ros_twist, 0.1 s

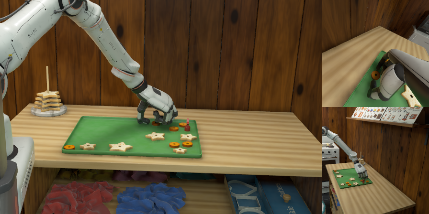R 643 -519 3, 27 2 -96, -3 -100 -3, 27, tips 24 33 155, 23 100 156, 9 62 105, -14 57 94, -30 55 85. Base. Camera -947 -254 573, 94 -17 -29, -17 -99 3

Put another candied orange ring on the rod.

twist: {linear: {x: 0.000, y: 0.002, z: -0.005}, angular: {x: 0.00, y: 0.00, z: 0.00}}
gripper: {position: 0.012}
thumb: {thumb_x: 0.000, thumb_y: 0.045, thumb_z: 0.000}
index: {index_x: 0.004, index_y: -0.045, index_z: -0.001}
middle: {middle_x: 0.000, middle_y: 0.000, middle_z: 0.000}
ring: {ring_x: 0.000, ring_y: 0.000, ring_z: 0.000}
little: {little_x: 0.000, little_y: 0.000, little_z: 0.000}
cmd_vel: {linear: {x: 0.000, y: 0.000}, angular: {z: 0.00}}
